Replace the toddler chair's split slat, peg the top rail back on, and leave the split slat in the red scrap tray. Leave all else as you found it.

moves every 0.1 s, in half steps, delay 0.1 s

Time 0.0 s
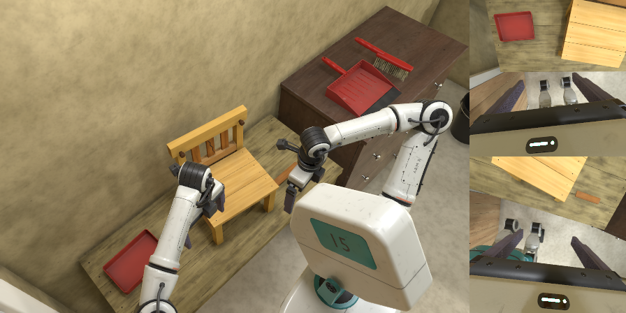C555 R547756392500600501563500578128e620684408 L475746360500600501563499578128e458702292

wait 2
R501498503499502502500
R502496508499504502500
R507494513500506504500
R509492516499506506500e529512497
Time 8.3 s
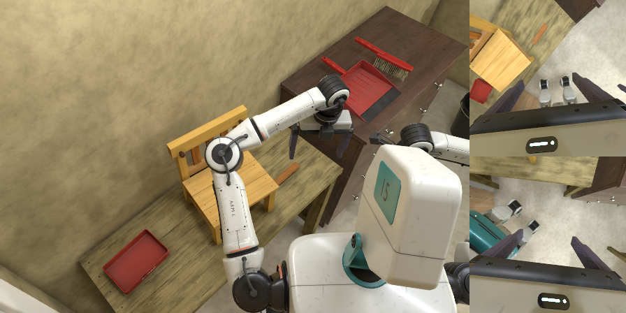C555 R603742381500600501577500564128e672698374 L558731410501600500600499499128e492687380

B500500465
B500500474
B500500484
R497500501 L497500501 B501500493
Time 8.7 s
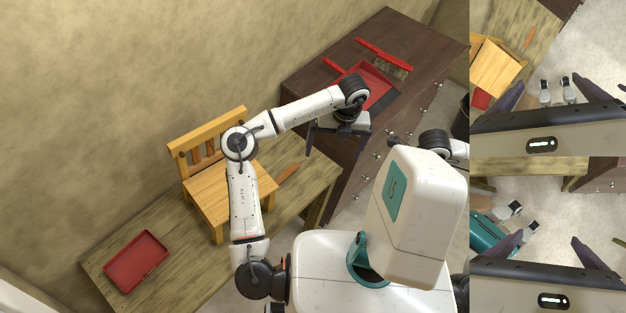C555 R611742378500600501583500556128e680698362 L569731411501600500599499489128e501687388

B507500499
B520500501
B536500500
B548500499
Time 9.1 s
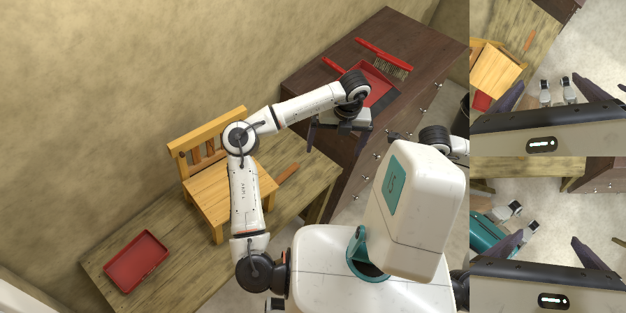C555 R611741383500600501583499556128e681698365 L569731416501600501599499489128e502687392

L500502504 B554500499
B554500500
B550500500
B540500500
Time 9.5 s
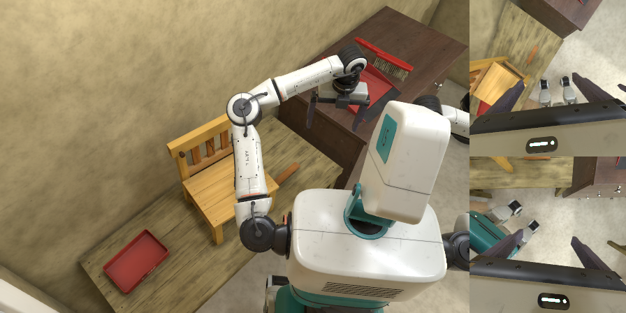C555 R614742407500600500583500555128e683698387 L572731440501600500599499489128e504687415

B526500500
B511500500
B501500504
B498500513
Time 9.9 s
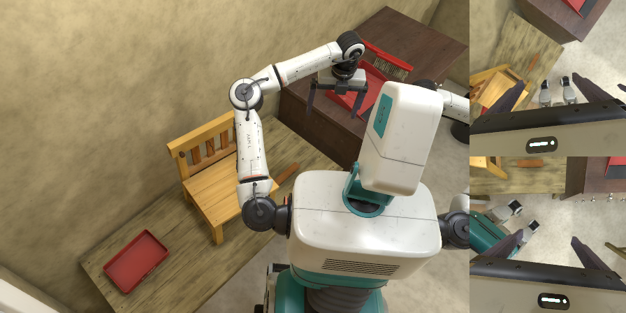C555 R615742417500600500583500556128e684698400 L573731450501600500599499489128e506687428

B499500524
B500500534
B501500543
L498500499 B501500552
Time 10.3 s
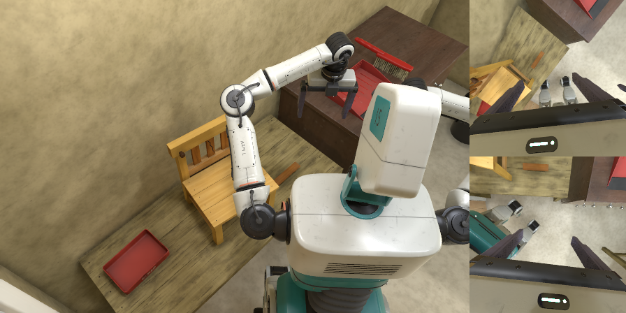C555 R609742419500600500578500562128e680698406 L564731449501600500600499497128e500687423

B500500559
R497500501 B500500565
L498500499 B500500571
B500500575
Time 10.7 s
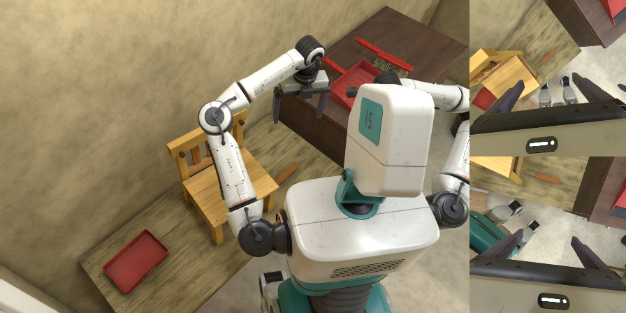C555 R593742425500600500565500576128e666698425 L543731445501600501599499516128e486687408

B500500577
B500500578
B500500578
B500500576
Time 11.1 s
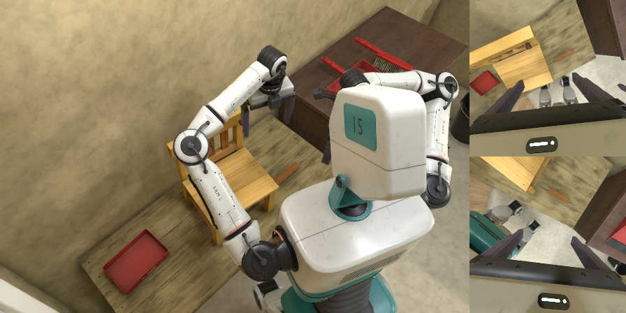C555 R572742427500600500545500589128e643698445 L518731435501600501592499539128e472687386

B500500573
B500500569
B500500563
B500500556
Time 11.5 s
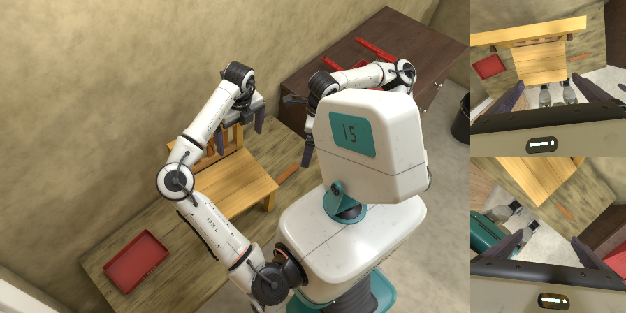C555 R552742425500600500524500597128e617698458 L498731421501600501581499558128e464687362

B500500549
B500500540
R502500501 L502500501 B500500530
B500500520
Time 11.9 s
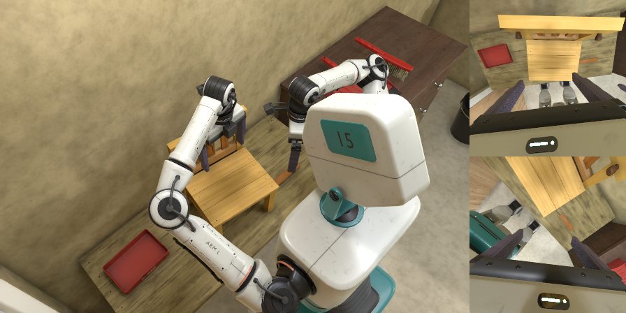C555 R540742421500600500511500599128e599698464 L488731410501600501572499569128e461687345

B500500511
R502500501 L502500501
hold
hold
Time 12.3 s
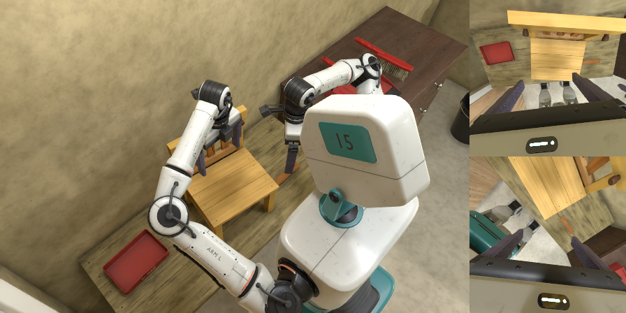C555 R538742421500600500508500600128e594698465 L486731408501600501570499571128e461687341

hold
R498500499500502500460 L500500500500500500460
R493498501496508498460e504488497 L496502503500502500460
R485494503492516498460e507480495 L491504504502502501460e501492494
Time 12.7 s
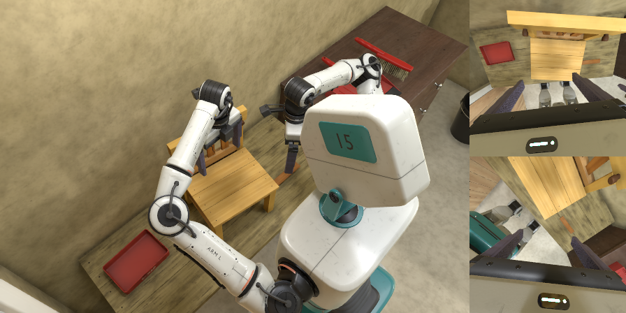C555 R538742421500600500509500600128e594698465 L486731408501600501570499571128e461687341

R472488506488530498500e498486495 L481506506504504502500e500486487
R460484508482544495460e488494496 L471506507504506505460e496492486
R451482508478552495460 L459510512506508506460
R445482509476556494472 L452514518508510506460
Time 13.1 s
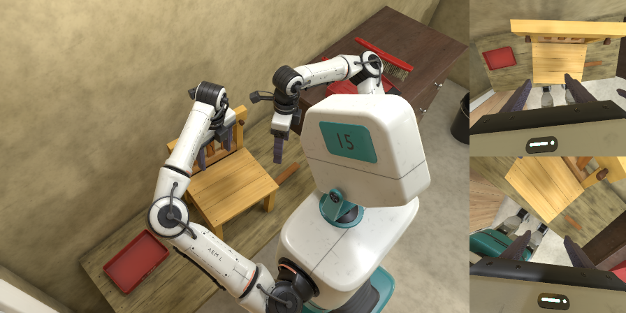C555 R531739422502599488535511593088e593695464 L481732409498600504573499568088e461685339

R442482510476558494500 L445514518510512507460
R440482511476558494500 L441512516511514508465
R437484512476558494500 L443512517510512510500
R435486515476558494500e488500496 L448514517509510509500
